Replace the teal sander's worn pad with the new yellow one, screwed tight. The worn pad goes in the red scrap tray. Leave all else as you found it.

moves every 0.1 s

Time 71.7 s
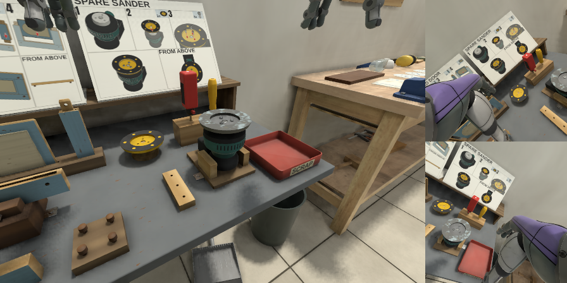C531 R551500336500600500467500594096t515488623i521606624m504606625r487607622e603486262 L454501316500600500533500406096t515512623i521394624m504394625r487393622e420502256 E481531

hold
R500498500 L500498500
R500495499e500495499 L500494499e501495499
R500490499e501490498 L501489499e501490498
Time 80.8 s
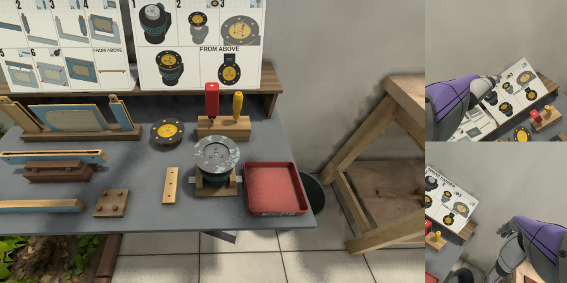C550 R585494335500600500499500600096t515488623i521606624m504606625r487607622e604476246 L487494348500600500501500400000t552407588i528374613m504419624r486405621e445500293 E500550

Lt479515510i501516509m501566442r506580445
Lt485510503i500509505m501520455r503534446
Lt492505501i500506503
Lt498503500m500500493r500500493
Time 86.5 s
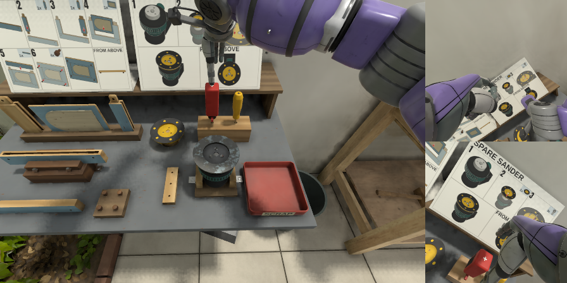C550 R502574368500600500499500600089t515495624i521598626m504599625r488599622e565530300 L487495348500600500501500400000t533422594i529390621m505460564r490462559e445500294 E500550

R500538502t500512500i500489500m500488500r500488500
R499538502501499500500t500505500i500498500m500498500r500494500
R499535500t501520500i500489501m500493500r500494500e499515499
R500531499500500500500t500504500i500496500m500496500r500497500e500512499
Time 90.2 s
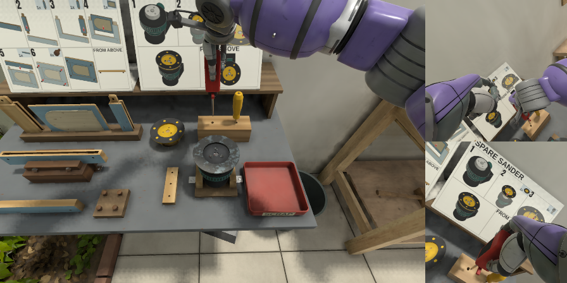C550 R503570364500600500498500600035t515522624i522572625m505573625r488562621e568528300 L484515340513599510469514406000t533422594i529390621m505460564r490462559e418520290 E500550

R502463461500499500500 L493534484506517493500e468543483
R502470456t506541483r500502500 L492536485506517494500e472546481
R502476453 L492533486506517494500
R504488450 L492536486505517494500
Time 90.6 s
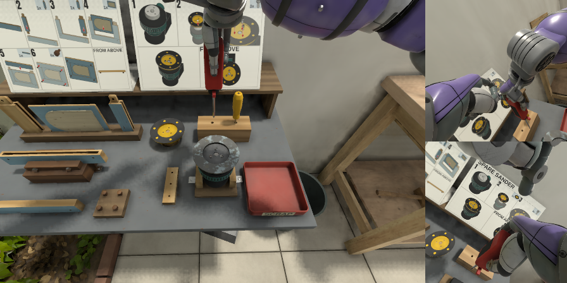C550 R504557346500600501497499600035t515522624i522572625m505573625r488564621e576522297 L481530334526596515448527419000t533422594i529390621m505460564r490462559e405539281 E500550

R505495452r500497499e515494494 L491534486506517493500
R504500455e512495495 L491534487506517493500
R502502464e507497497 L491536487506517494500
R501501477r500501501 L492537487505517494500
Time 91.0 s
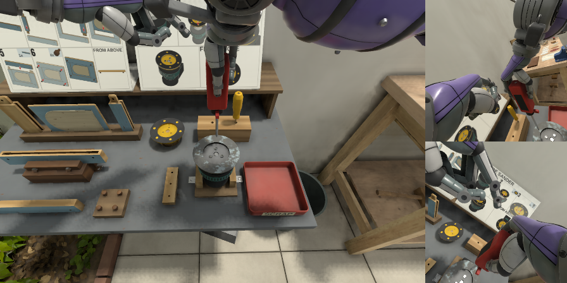C550 R506556327500600501497499600035t516522624i522572625m505573625r488561620e581520295 L478544328539591516433539438000t533422594i529390621m505460564r490462559e395552267 E500550

R501500489 L493538487505517494500
R500500497 L494537487506517494500
Rr500503501 L494535486506517494500
L493536485506517494500
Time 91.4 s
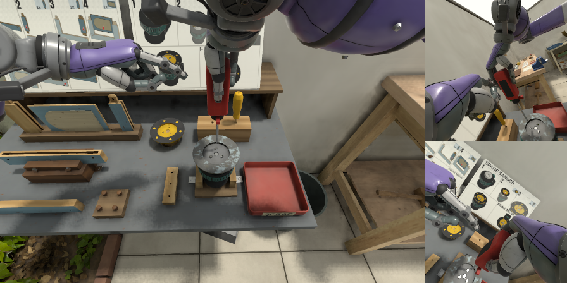C550 R506556324500600500497500600035t516522624i522572625m505573625r487563621e581520295 L475560321551585512424551461000t533422594i529390621m505460564r490462559e392563254 E500550

R500499500 L493534486506517494500
L494535487506517494500
Rr500499499 L495534488506516495500
L496531489505515496500
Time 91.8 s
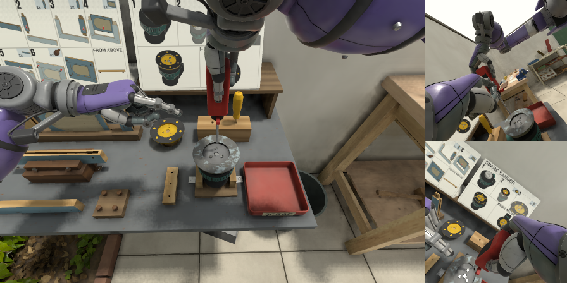C550 R506556324500600500497500600035t516522624i522572625m505573625r487565622e581520295 L473575315561579506422561485000t533422594i529390621m505460564r490462559e396573248 E500550

L496523492504512496500
Rr500497499 L497515495503508497500
L499508497
L500503499
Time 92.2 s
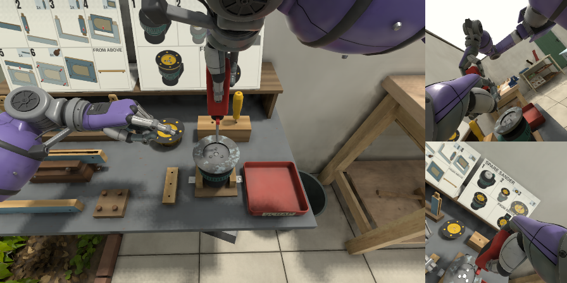C550 R506556324500600500497500600035t516522624i522572625m505573625r487562620e581520295 L472583312565576502424565498000t533422594i529390621m505460564r490462559e399578247 E500550

Rr500501501
hold
L501500501
Rt504541483r500503501 L507500503
L516500504500500501500
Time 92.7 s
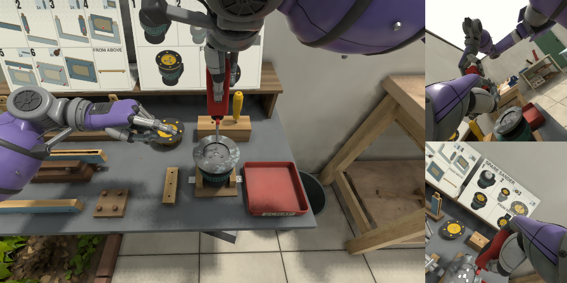C550 R506556324500600500497500600035t516522624i522572625m505573625r487563621e581520295 L473583313565576502424565498000t533422594i529390621m505460564r490462559e400578248 E500550

L527499505
L536499506
Rr500499499 L537499505e515505516
L532499504
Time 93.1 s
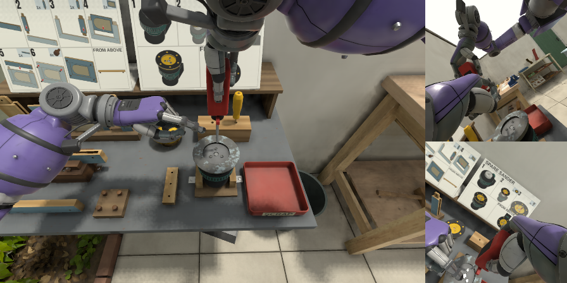C550 R506556324500600500497500600035t515522624i522572625m505573625r487565622e581520295 L487583315564577501423564498000t533422594i529390621m505460564r490462559e405581255 E500550

L521499506
Rr500497499 L511500510
L504500511
L501500510
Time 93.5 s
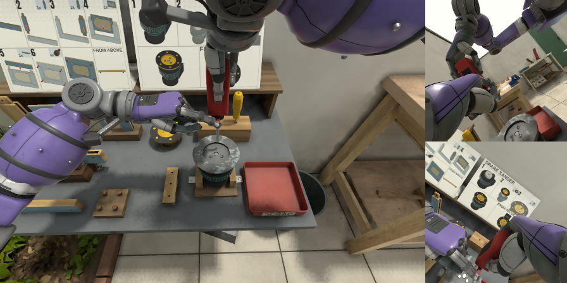C550 R506556324500600500497500600035t515522624i522572625m505573625r487562620e581520295 L493583319564577502423564498000t533422594i530390621m505460564r490462559e410582260 E500550

Rr500501500 L500500507
L500499502i497500500
L499500494
Rr500499500 L497501489
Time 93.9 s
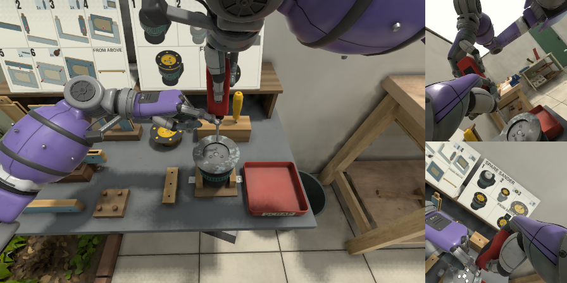C550 R506556324500600500497500600035t515522624i522572625m505573625r487563620e581520295 L493583320564577502423564498000t533422594i529390621m505460564r490462559e410582260 E500550

L492501489
R500500500 L484500492
R500504501r500501501 L472499494i501500500
R499508502500500501500 L462499494
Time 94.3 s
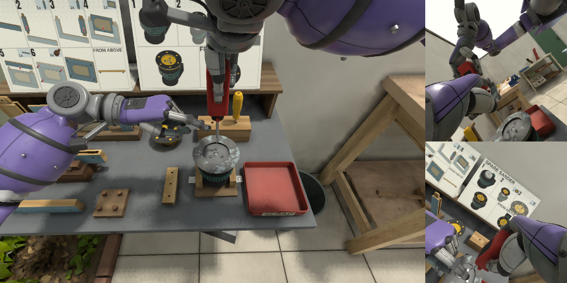C550 R506557324500600500497500600035t515522624i522572625m505573625r487562621e581520295 L486583316564577502423564498000t533422594i528390621m505460564r490462559e405581254 E500550

R498510501 L461500493
R499511501r500503500 L463501492e482489484
R500506501 L472501494
Rr500501500 L481501496
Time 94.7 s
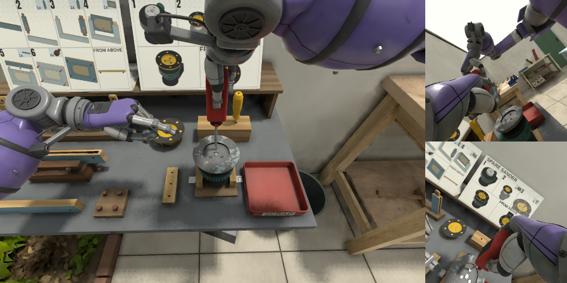C550 R505562325499600500497500600035t515522624i522572625m505573625r487565621e582523295 L471583313564577502423564498000t533422594i529390621m505460564r490462559e398577247 E500550

Rr501495499 L491501498
hold
Rr500497499 L500500500
Rr499504501
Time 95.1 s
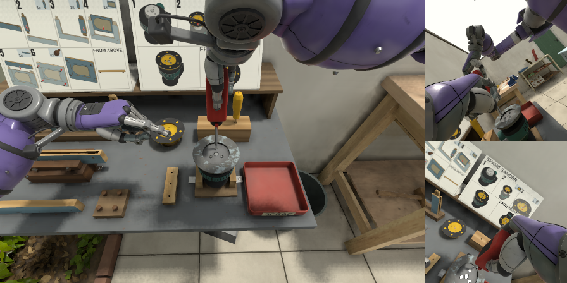C550 R505562325499600500497500600035t515522624i522572625m505573625r488561620e582523295 L468583312564577502423564498000t533422594i529390621m505460564r490462559e397577246 E500550

R500500500
R500502499r500502501
R500505498r501498499
R500506499
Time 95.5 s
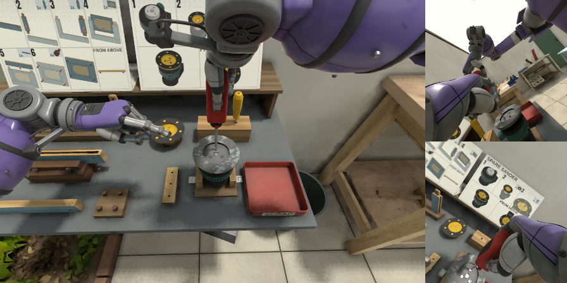C550 R505563325499600500497500600035t515522624i522572625m505573625r487565621e582524295 L468583312564577502423564498000t533422594i529390621m505460564r490462559e397577246 E500550

R500505500
R500505500
R500506500r500498500
R500506500
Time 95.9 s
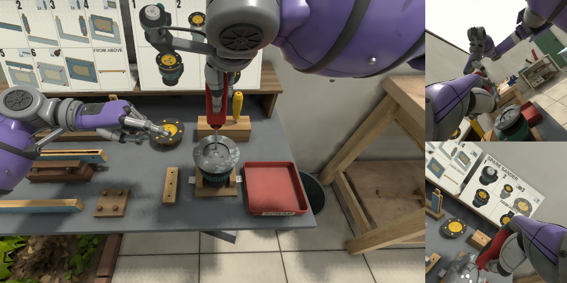C550 R505564325499600501497499600035t516522624i522572625m505573625r488563620e582525295 L468583312564577502423564498000t533422594i529390621m505460564r490462559e397577247 E500550

hold
Rr500503501
Rr500505501
hold
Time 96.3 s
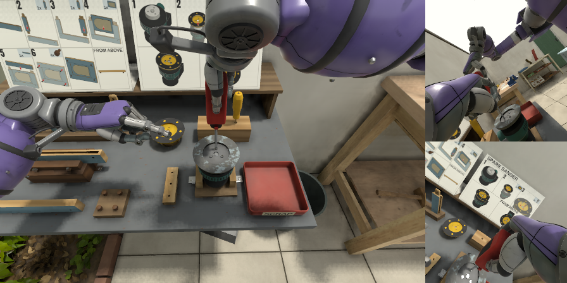C550 R505564325499600501497499600035t516522624i522572625m505573625r488564621e582525295 L468583312564577502423564498000t533422594i529390621m505460564r490462559e397577247 E500550

Rr500499500
R500505500m500484495r500494498
hold
Rr500499500
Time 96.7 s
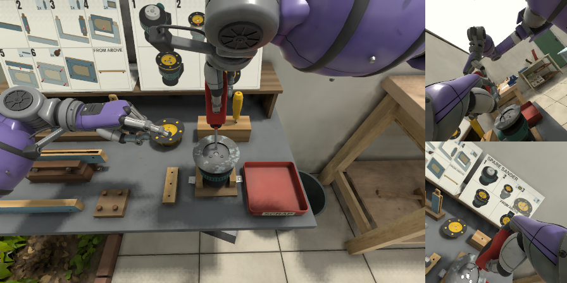C550 R505564325499600500497500600035t516522624i522572625m505573625r488561620e582525295 L468583312564577502423564498000t533422594i529390621m505460564r490462559e397577247 E500550

Ri498472491r500505502
hold
hold
R501505500r500501500
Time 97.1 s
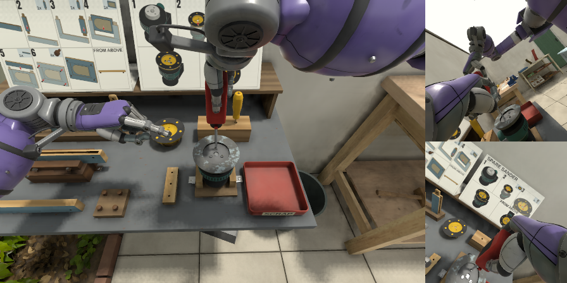C550 R505563325499600501497499600035t516522624i520573625m504573625r488564621e582525295 L468583312564577502423564498000t533422594i529390621m505460564r490462559e397577247 E500550

hold
hold
hold
hold
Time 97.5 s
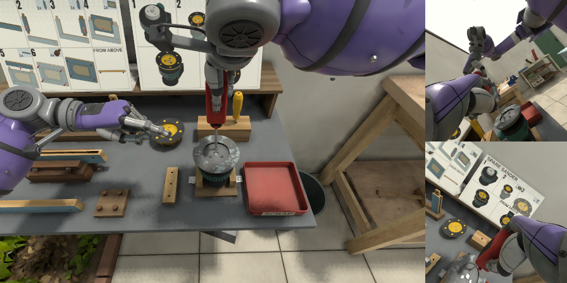C550 R505563325499600500497499600035t516522624i519573625m504573625r488563621e582524295 L468583312564577502423564498000t533422594i529390621m505460564r490462559e397577247 E500550

hold
hold
hold
Rt503541483i501472490
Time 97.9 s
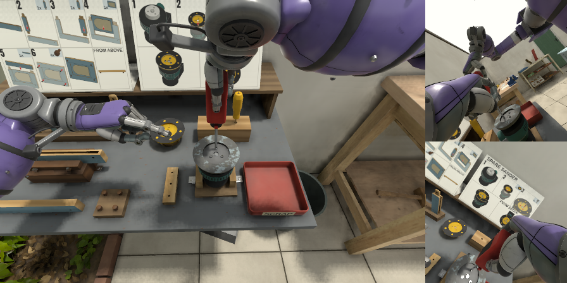C550 R505563325498600501497499600035t516522624i519573625m504573625r488563621e582524295 L468583312564577502423564498000t533422594i529390621m505460564r490462559e397577247 E500550

hold
R500506499
Rr500499500
R500506500
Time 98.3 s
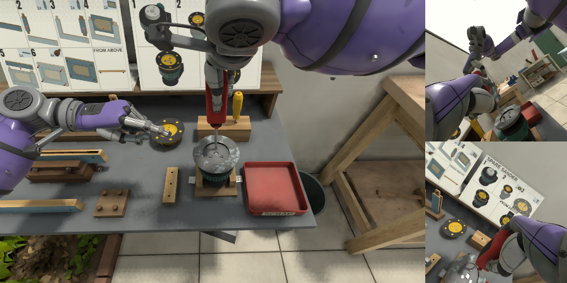C550 R505563325498600501497499600035t515522624i522572625m505573625r488564621e582524295 L468583312564577502423564498000t533422594i529390621m505460564r490462559e397577247 E500550

hold
R501506500i498473491r500501500
hold
hold
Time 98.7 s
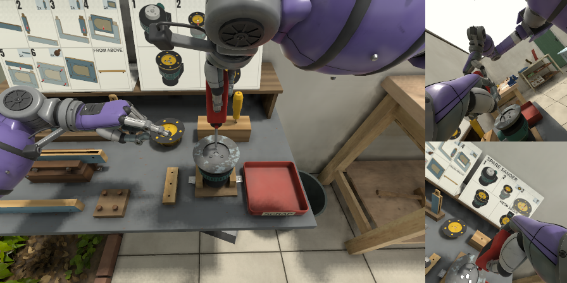C550 R505563325499600501497499600035t515522624i521572625m505573625r488564621e582524295 L468583312564577502423564498000t533422594i529390621m505460564r490462559e397577247 E500550

R500505500r500499500
hold
R500506500
Rr500501500
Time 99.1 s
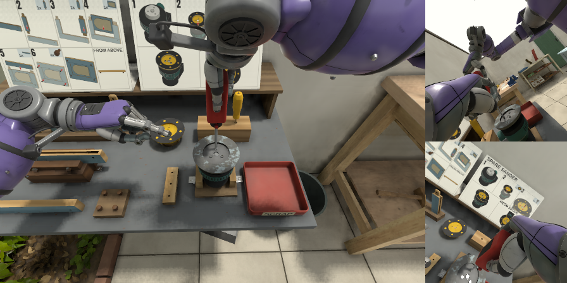C550 R505563325499600501497499600035t515522624i521572625m504573625r488563621e582524295 L468583312564577502423564498000t533422594i529390621m505460564r490462559e397577247 E500550

hold
hold
Rr500499500
hold
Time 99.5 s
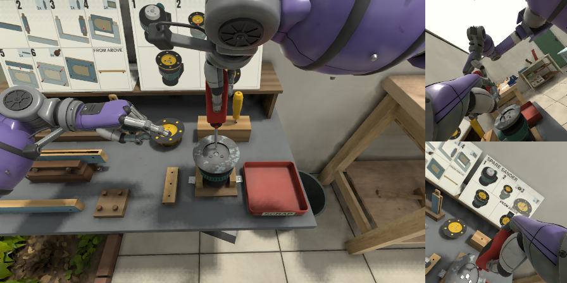C550 R505563325499600501497499600035t515522624i521572625m504573625r487564621e582524295 L468583312564577502423564498000t533422594i529390621m505460564r490462559e397577247 E500550

hold
Rr500502500
R501503499
R501497498
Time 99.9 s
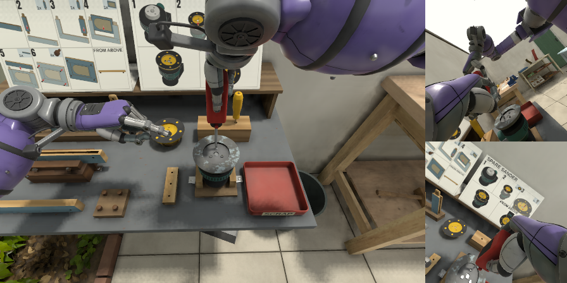C550 R505563325499600500497500600035t515522624i521572625m504573625r487564621e582524295 L468583312564577502423564498000t533422594i529390621m505460564r490462559e397577247 E500550

R498493495r501497499
R494492489r501495498
R492495485
R492499485r500499500
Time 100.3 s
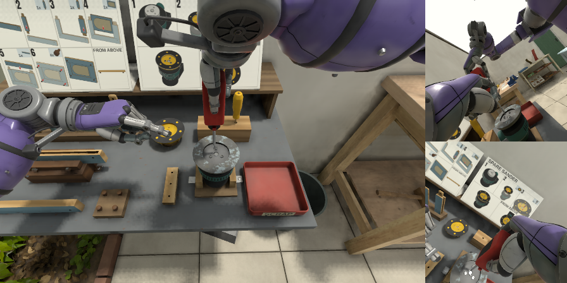C550 R503561320499600500497500600035t515522624i521572625m504573625r488562620e580523296 L468583312564577502423564498000t533422594i529390621m505460564r490462559e397577246 E500550

R494502490
L500500500
R500500499r500501500
hold
hold
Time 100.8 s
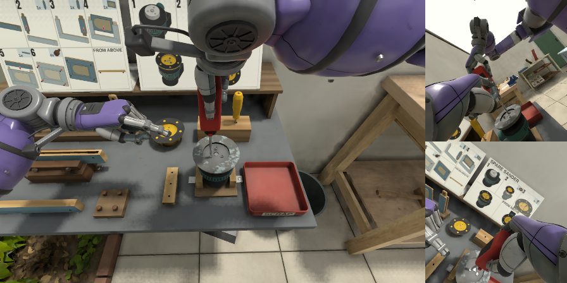C550 R502561318499600500497500600035t515522624i521572625m504573625r488563620e578523296 L468583312564577502423564498000t533422594i529390621m505460564r490462559e397577246 E500550

R500500500
R500503501t505541483r500499500
R500506501
R500506500
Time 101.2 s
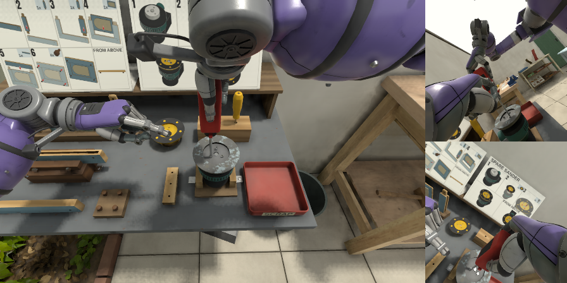C550 R502563318499600500497500600035t515522624i521572625m504573625r488562620e578524296 L468583312564577502423564498000t533422594i529390621m505460564r490462559e397577246 E500550

R500505500500500501500r500501501
R500506500
R500507500r500502501
Rr500503501
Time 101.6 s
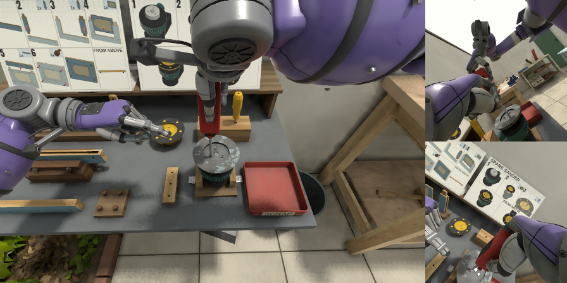C550 R502564318498600501497499600035t515522624i521572625m504573625r488563621e579525297 L468583312564577502423564498000t533422594i529390621m505460564r490462559e397577247 E500550

hold
hold
Rr500500499
R500506499
